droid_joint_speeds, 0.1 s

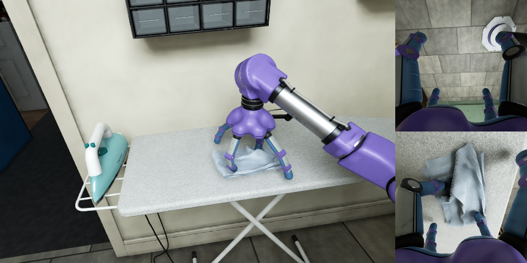R joints 31 6 87 69 -152 -22, 639 -308 900, 5 -1 -100, 9 100 -1, 107, tips 0 -65 179, 138 0 162, 0 62 179, -121 0 173. L joints -13 129 122 -81 70 -80, 444 406 1080, 0 0 -100, 0 -100 0, 195, tips 0 110 179, 110 0 179, 0 -110 179, -110 0 179. Camera 360 209 1357, 58 -63 -52, -76 -65 -7

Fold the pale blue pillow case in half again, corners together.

[-0.01, 0.00, -0.01, -0.06, 0.06, -0.05, 0.45, 0.000, 0.000, 0.000, 0.000, 0.000, 0.000, 0.000, 0.000, 0.000, 0.000, 0.000, 0.000, 0.00, -0.01, 0.00, -0.01, 0.01, 0.00, 0.00, 0.000, 0.000, 0.000, 0.000, 0.000, 0.000, 0.000, 0.000, 0.000, 0.000, 0.000, 0.000]
